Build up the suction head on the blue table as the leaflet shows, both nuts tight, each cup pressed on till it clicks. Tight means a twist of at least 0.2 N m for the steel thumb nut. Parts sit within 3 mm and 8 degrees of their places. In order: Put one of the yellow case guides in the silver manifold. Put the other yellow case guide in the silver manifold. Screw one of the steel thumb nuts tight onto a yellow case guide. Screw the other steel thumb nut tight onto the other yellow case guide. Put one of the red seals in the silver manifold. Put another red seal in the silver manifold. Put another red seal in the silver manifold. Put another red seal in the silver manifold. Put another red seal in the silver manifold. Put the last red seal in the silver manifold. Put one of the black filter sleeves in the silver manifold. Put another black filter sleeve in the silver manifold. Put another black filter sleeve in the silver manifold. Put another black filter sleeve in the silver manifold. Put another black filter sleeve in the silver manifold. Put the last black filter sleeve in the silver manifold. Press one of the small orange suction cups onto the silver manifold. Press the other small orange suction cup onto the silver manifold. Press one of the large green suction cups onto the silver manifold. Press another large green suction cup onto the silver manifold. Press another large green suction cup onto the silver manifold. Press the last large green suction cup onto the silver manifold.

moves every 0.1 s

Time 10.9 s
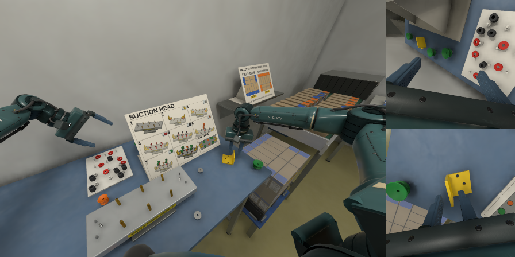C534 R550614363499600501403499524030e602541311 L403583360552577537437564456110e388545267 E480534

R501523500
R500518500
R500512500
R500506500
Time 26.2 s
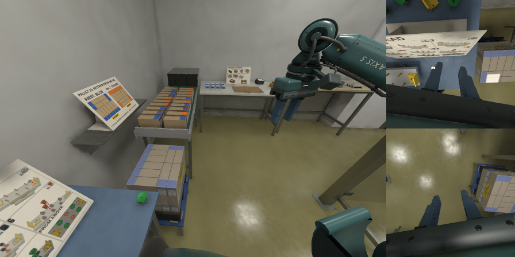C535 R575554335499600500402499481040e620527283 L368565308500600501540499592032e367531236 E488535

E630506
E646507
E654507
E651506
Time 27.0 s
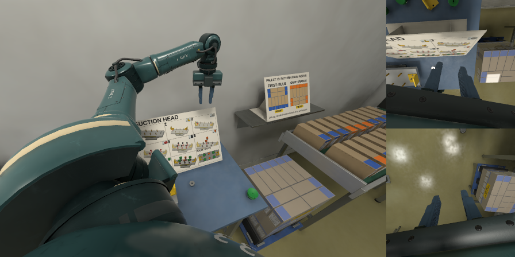C537 R630552208500600501440499580040e603526144 L514564382501600500600499505032e448530351 E552538

hold
hold
hold
hold
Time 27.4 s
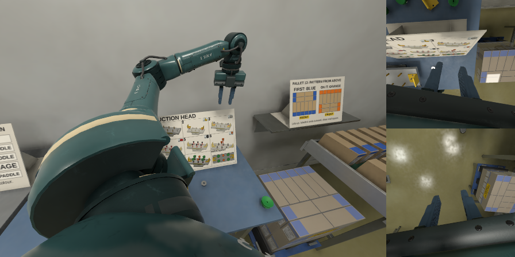C538 R626552190500600501451499587040e590526131 L535564378501600500600499491032e466530357 E560538

hold
hold
L492501508500497500500
L482502516500492500500
L473504525500488500500
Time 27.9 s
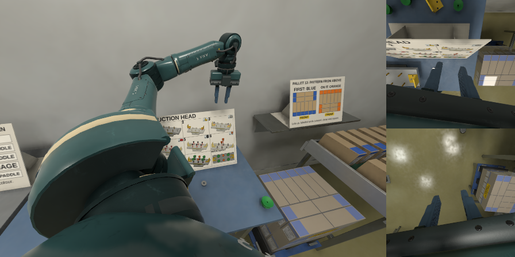C538 R626552190500600501451499587040e590526131 L529564383501600500600499499032e463531356 E560538

L468504532500484500500
L467504533500482500500
L469505531500482500500
L473506528500482500500
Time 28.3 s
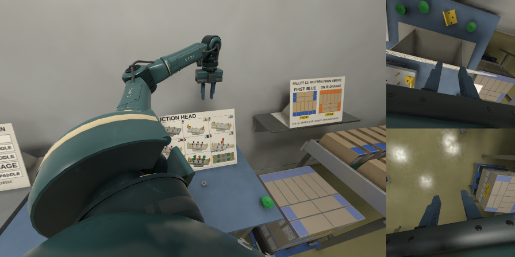C538 R626552190500600501451499587040e590526131 L515567397501600499597499526032e457533355 E560538

L476506525501482500500
L479508522501482500500
L482511519500482500500
L485514516500482500500
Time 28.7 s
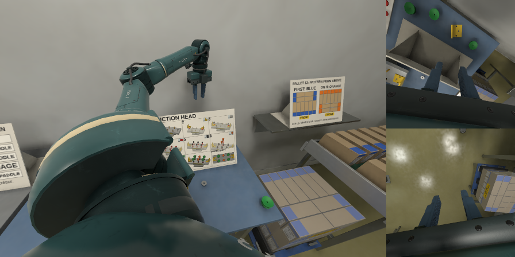C538 R626552190500600501451499587040e590526131 L507571406501600500586499551032e455535355 E560538

L488517514500482500500
L490521512500482500500
L492525510501482500500
L495529509501482501500
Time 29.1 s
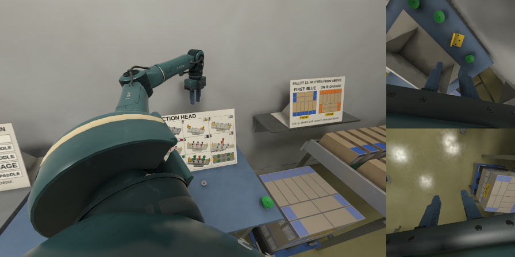C538 R626552190500600501451499587040e590526131 L502581411501600501568499573032e454537355 E560538

L496532508500484500500
L498537507500490500500
L498542507
L499544505
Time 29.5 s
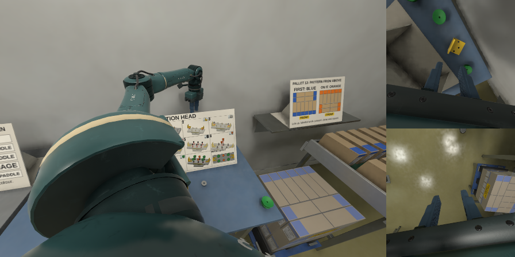C538 R626552190500600501451499587040e590526131 L501598414500600500559500581032e455540355 E560538

L498544503e504505502
L498543502e506506502
L499541502e508506502
L500539501e510509502
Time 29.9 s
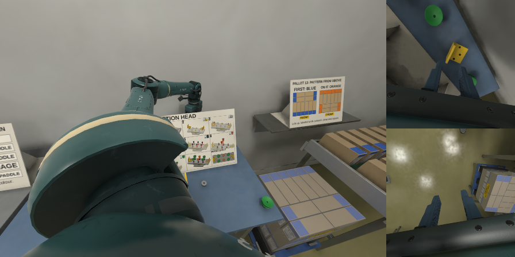C538 R626552190500600501451499587040e590526131 L501617415500600500559499581032e458542356 E560538

L501535500
L500528500
L500518500
L500509500
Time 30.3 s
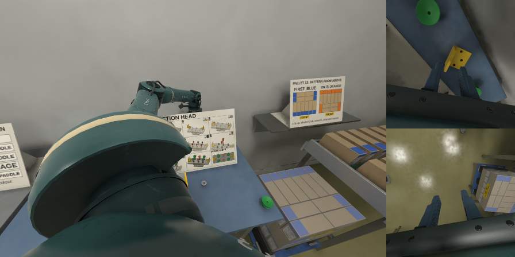C538 R626552190500600501451499587040e590526131 L501628415500600500559499581032e462546357 E560538

hold
L500500500
hold
L500501500
L500508499500501500500
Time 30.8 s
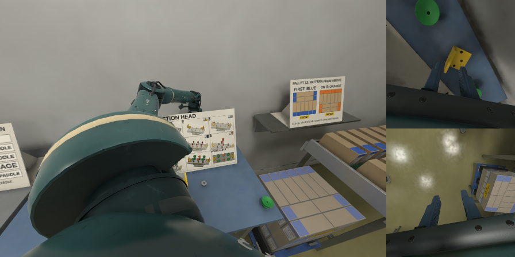C538 R626552190500600501451499587040e590526131 L501628415500600501559499581032e462546357 E560538

L499516499
L499521499500501500500
L500523499
L500519500
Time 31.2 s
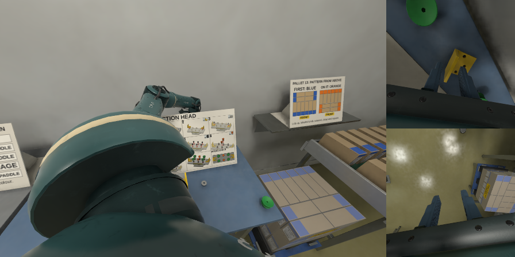C538 R626552190500600501451499587040e590526131 L500638415500600500560499580032e465550357 E560538

L500513500
L500507500
hold
hold
